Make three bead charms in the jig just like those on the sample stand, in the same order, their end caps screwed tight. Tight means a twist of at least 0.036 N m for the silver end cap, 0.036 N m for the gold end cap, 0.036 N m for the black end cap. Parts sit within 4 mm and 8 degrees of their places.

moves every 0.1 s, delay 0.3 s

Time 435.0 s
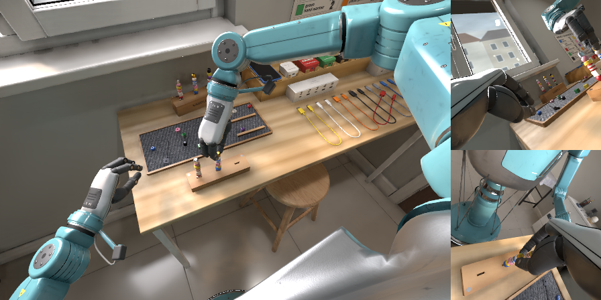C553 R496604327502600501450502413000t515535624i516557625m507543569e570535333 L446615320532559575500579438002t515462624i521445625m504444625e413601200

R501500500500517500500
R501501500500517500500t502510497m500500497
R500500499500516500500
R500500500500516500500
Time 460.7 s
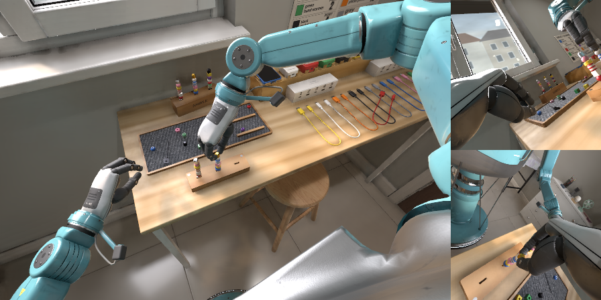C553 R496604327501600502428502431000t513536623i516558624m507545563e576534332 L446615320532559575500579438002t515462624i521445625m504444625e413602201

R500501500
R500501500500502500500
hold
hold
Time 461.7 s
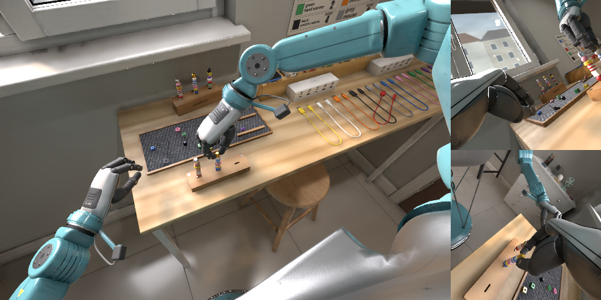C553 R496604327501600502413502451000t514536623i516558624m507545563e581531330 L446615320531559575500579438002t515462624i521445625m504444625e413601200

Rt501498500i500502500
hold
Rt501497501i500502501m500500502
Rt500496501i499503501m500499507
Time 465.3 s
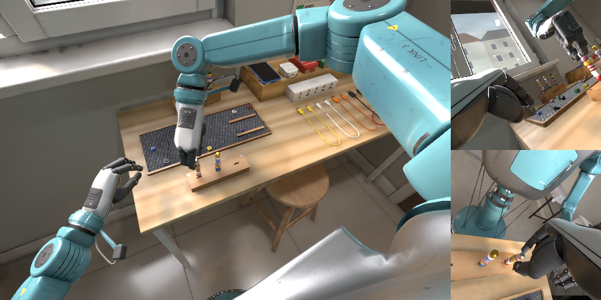C553 R484604323500600500478500403012t515528624i515566626m506543574e552537335 L445616321532559575500579438002t515462624i521445625m504444625e414602201

R500500498
R499500497t500502500i500497500
Rt500504500i500495500
Rt500504500i500494500
R500500499t500504500i500494500
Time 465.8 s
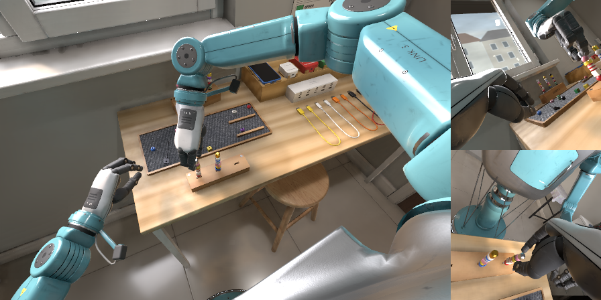C553 R484605323500600500478500403012t515528624i515566626m506543574e552537335 L445616321531559575500579438002t515462624i521445625m504444625e414602201

Rt500503500i501494500
R500500500t500503500
Rt500504500
Rt500503499i500496498
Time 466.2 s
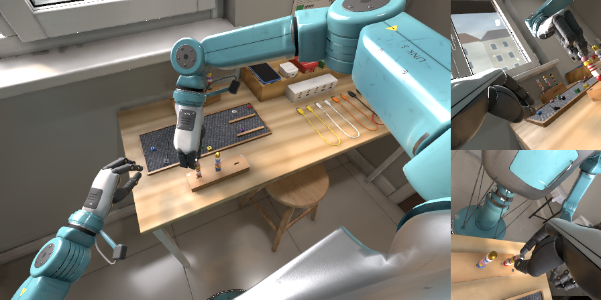C553 R483605322500600500478500403004t515532624i516559626m506543574e552537335 L445616321531559575500579438002t515462624i521445625m504444625e414602201

Rt500506498i501492497m500500498
Rt501509497i502489496m500500497
Rm500500497
R500500500500507500500t501510497m500500497
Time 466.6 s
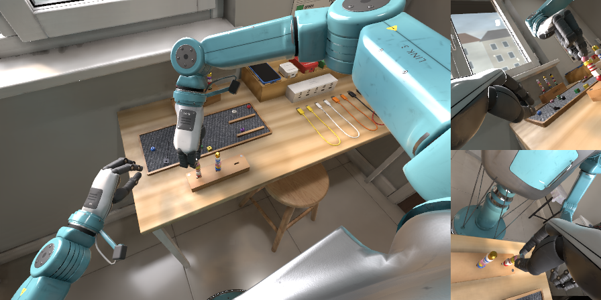C553 R483605322500600500478500403002t515533624i516557625m506543574e552537335 L445616321532559575500579438002t515462624i521445625m504444625e414602201

R501500500500515500500m500500497
R501500500500519500500m500500497e517495501
R501500499500519500500
R500500500500519500500m500500497
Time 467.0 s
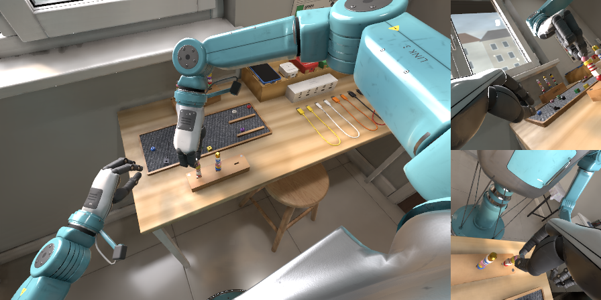C553 R483605322500600500471500404001t515534624i517556625m506544570e553537335 L445616321532559575500579438002t515462624i521445625m504444625e414602201

R500500500500519500500
R500500500500519500500t502509497m500500497
R500499500500519500500
R500499500500518500500m500501497e512492498
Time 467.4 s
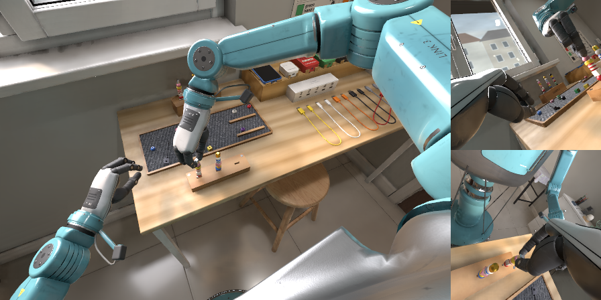C553 R484604322500600501446501416001t515534624i517556625m506544567e560535335 L446615320532559575500579438002t515462624i521445625m504444625e413601200

R500500500500518500500
R499500500500519500500
R500500500500519500500
R500500500500519500500e507486498
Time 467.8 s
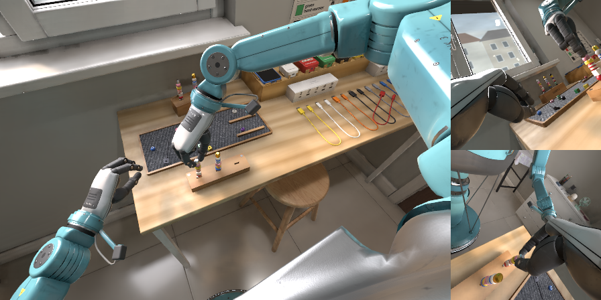C553 R484604322501600500426501433001t515534624i517556625m506544563e565533334 L446615320532559575500579438002t515462624i521445625m504444625e413601200

R500500500500519500500
R500500500500519500500e505487498
R501500500500519500500e506492498
R501500499500519500500e506496498
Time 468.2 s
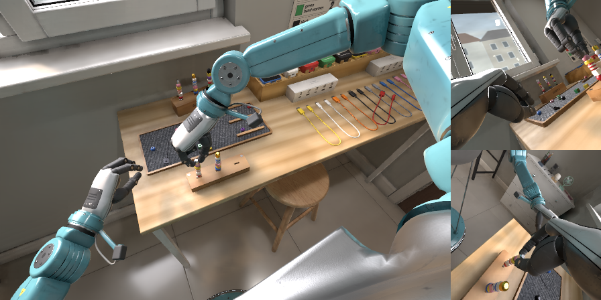C553 R484604322501600500410501456001t516534624i517556625m506545563e569529333 L446615320532559575500579438002t515462624i521445625m504444625e413602200

R500500499500519500500e505500498
R500500500500519500500
R500501500500519500500
R500501500500519500500
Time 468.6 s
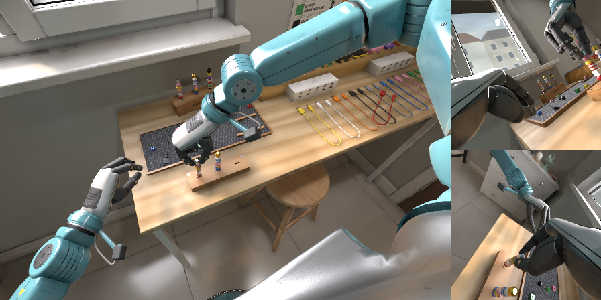C553 R484604322501600500402501482001t516534624i517556625m506545563e571525332 L446615320532559575500579438002t515462624i521445625m504444625e413601200

R500500500500519500500
R500500501501520500500
R500500501500520500500
R500500500500519500500
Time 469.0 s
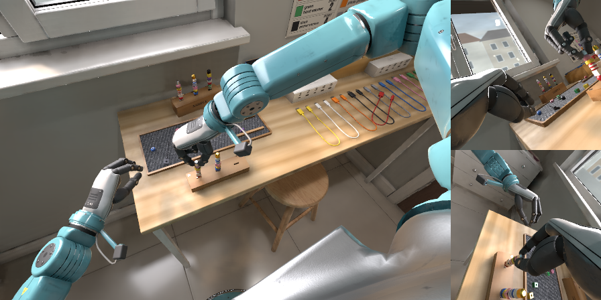C553 R481607322501600500400501507001t516534624i517555625m506545563e569530334 L442618321530559575501579438002t515462624i521445625m504444625e413603200

R500501499500519500500e494507502
R500500499500519500500
R500500499500518500500
R500500500501511500500t503510497i501491497
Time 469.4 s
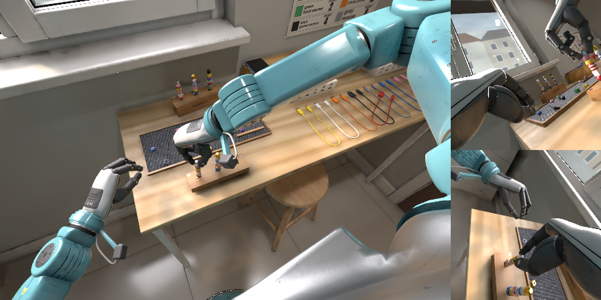C553 R481607323501600500406501534001t516534624i517555625m506545563e570535334 L442618320530559575501579438002t515462624i521445625m504444625e413603200

R500500499501504500500
R500500500
hold
hold
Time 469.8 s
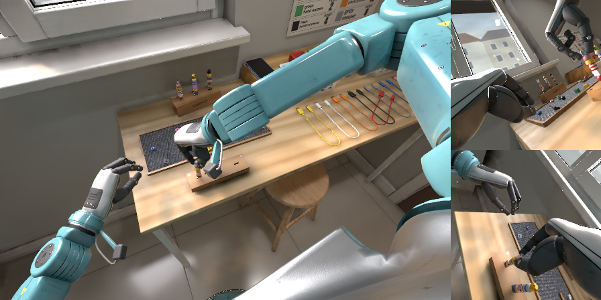C553 R481607322501600500415501552001t516534624i517556625m506545563e567537335 L442618320530559575501579438002t515462624i521445625m504444625e413603200

Rt500505499i500495499
Rt499500500i500499500
Rt500499500i500501500
Rt500498500i500501500
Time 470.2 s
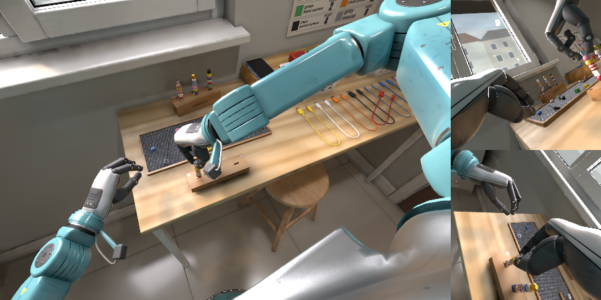C553 R481607322501600500415501553001t517534624i516556625m506545563e567537335 L442618320530559575501579438002t515462624i521445625m504444625e413603200

Rt500498500i500502500
Rt501497500i500503500
Rt500495500i500508500m500499504
Rt499496500i499507500
Rt498499500i499505500m500499508
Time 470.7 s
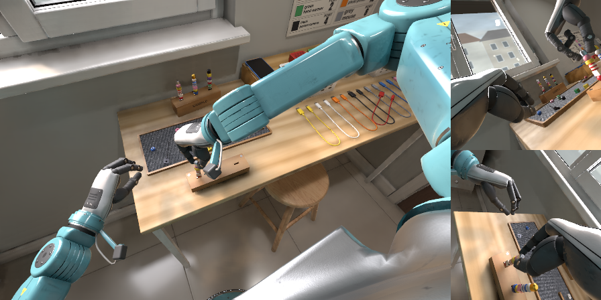C553 R481607322501600500415501553004t517532624i516557626m506545563e567537335 L442618320530559575501579438002t515462624i521445625m504444625e413603200

hold
R500500500500498500500t499500500m500501504
R501500500499493500500m500500502
R501500500499487500500m500500502
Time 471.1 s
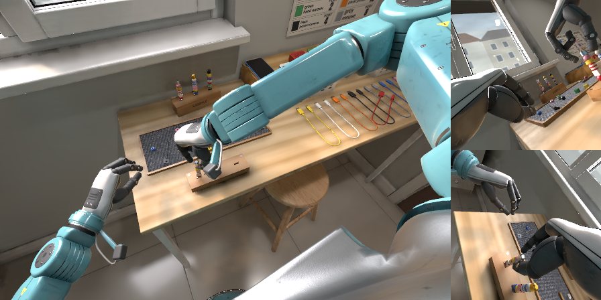C553 R481607322501600500415501553012t516527624i516565626m506543568e567537335 L442618320530559575501579438002t515462624i521445625m504444625e413603200

R501500500500480500500m500500502
R501499500500474500500m500500502e507485498
R501499501500470500500
R500499500499469500500
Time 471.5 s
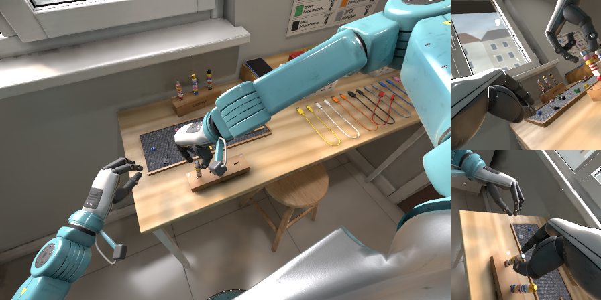C553 R481607322501600499410501544012t515528624i515565626m506543572e569536335 L442618320530559575501579438002t515462624i521445625m504444625e413603200

R500499500499470500500
R499499501500471500500e494495501
R499500501500470500500
R500501500499468500500
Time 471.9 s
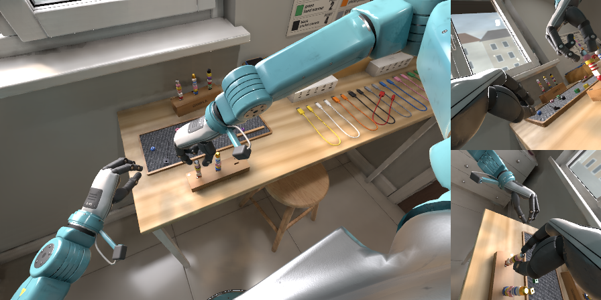C553 R484605322502600500400502507012t515528624i515565626m506543574e573527332 L445616320531559575500579438002t515462624i521445625m504444625e414602201

R500500499499467501500
R500500498499467501500
R500500499500467500500
R499500500500467500500
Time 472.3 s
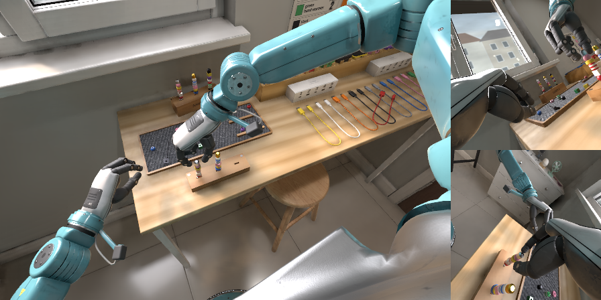C553 R484604322502600500406502465012t515528624i515565626m506543574e571528333 L446615320531559575500579438002t515462624i521445625m504444625e413602200

R500500500500467500500e474508503
R500500500500468500500
R500500500500470500500
R500500500500474500500
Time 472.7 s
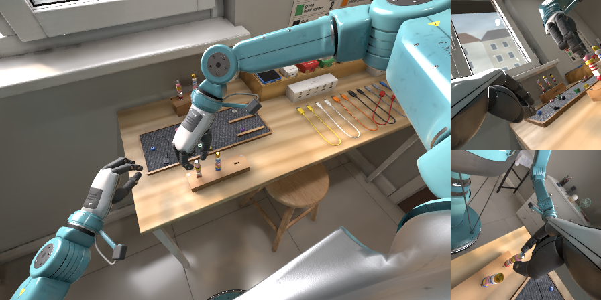C553 R484604322501600500433501426012t515528624i515565626m506543574e565536334 L445615320531559575500579438002t515462624i521445625m504444625e413602200

R500501500500480500500e481500500
R500501500500486500500
hold
hold
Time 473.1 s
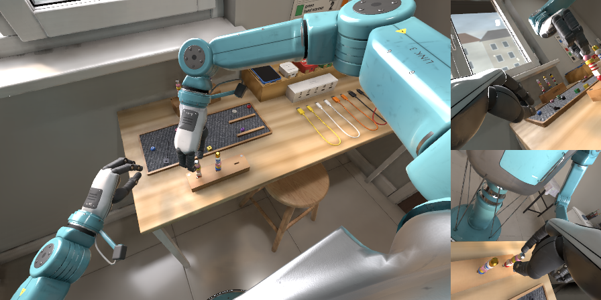C553 R484604322501600500470500405012t515528624i515565626m506543574e555539335 L445616320531559575500579438002t515462624i521445625m504444625e414602201

R500500500
R500500499
hold
R501500499
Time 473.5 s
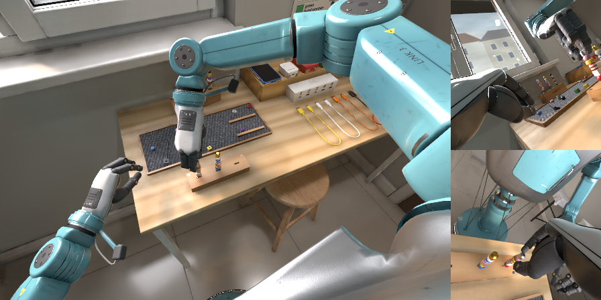C553 R484605322501600499482500402012t515528624i515565626m506543574e551538335 L446615320532559575500579438002t515462624i521445625m504444625e414602200

hold
Rt500504500i500494500
hold
Rt500504500i501493499
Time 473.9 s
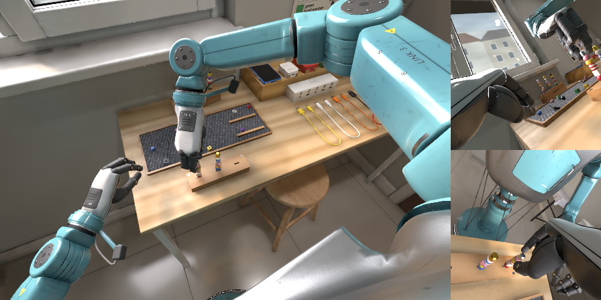C553 R484605321501600500482500402012t515528624i515565626m506543574e551538335 L446615320532559575500579438002t515462624i521445625m504444625e414602200

Rt500504500i501495499
hold
Rt500504500i500498500
Rt500501500i500499500
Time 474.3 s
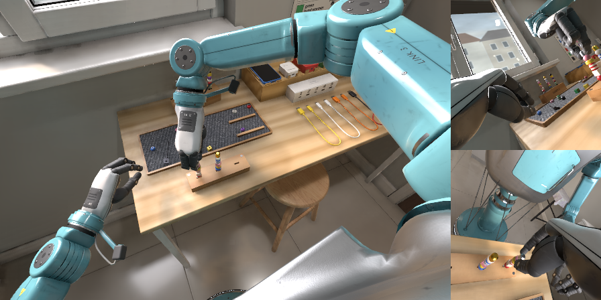C553 R484605321501600500482500402004t515532624i516559625m506543574e552538335 L446615320531559575500579438002t515462624i521445625m504444625e413602200

Rt500504498i500495498m500500498
R500500501500504500500t500503499i500496499m500500497
R499500501500511500500t501504499i501495499m500500497
R500499500500516500500m500500497
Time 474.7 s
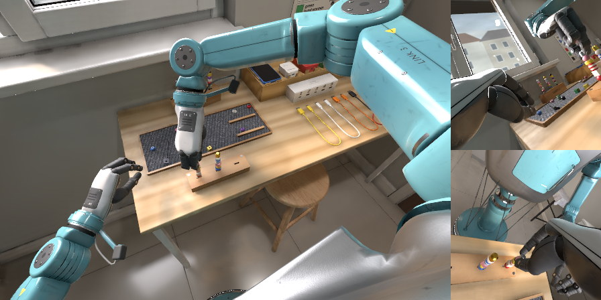C553 R484604321501600500482500402002t515534624i516558625m506543574e552538335 L446615320531559575500579438002t515462624i521445625m504444625e413602200

R500499499500518500500t501505499m500500497
R500499500500518500500m500500497
R500500500500519500500e516495499
R500500500500519500500
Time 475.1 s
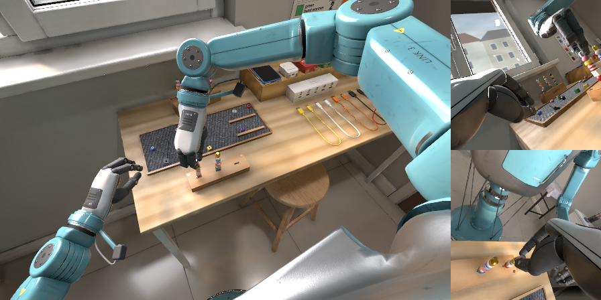C553 R484604321501600500466500406001t515534624i516556625m506544570e555538335 L446615320532559575500579438002t515462624i521445625m504444625e414602200

R500500500500518500500
R500501501500518501500
R500501500500518501500
R500500499500518500500e513492499
